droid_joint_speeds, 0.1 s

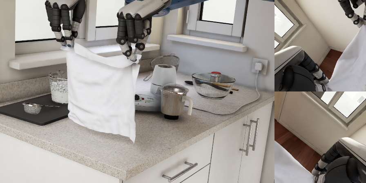R joints -12 69 27 102 72 -70 0, 617 -690 328, 0 0 -100, 100 5 0, 0, tips 21 56 178, 34 72 178, 9 72 179, -15 61 80, -31 59 72. L joints 82 -15 -87 78 47 -78 68, 626 -419 327, 0 0 -100, -88 47 0, 0, tips 21 -55 178, 34 -71 178, 9 -73 179, -14 -61 79, -31 -60 72. Torso joints 620. Camera 1674 309 532, -81 -54 -24, -57 82 8

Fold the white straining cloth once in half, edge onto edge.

[0.00, 0.00, 0.00, 0.00, 0.00, 0.00, 0.00, 1.00, 0.000, 0.000, 0.000, 0.000, 0.000, 0.000, 0.000, 0.000, 0.000, 0.000, 0.000, 0.000, 0.000, 0.000, 0.000, 0.00, 0.00, 0.00, 0.00, 0.00, 0.00, 0.00, 1.00, 0.000, 0.000, 0.000, 0.000, 0.000, 0.000, 0.000, 0.000, 0.000, 0.000, 0.000, 0.000, 0.000, 0.000, 0.000, 0.000]
